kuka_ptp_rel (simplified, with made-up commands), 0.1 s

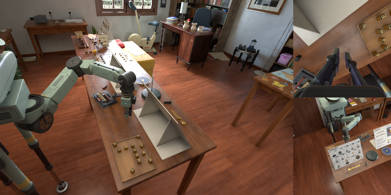R joints -52 110 79 108 -113 -94 -25, 671 -45 108, -1 0 -100, -55 -83 0, 16. Torso joints 548. Base. Camera 457 -680 746, 37 71 -60, 90 -42 6

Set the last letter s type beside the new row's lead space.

PTP_REL {A1 3.60, A2 -0.48, A3 0.21, A4 -1.77, A5 0.64, A6 -0.66, A7 -4.44}
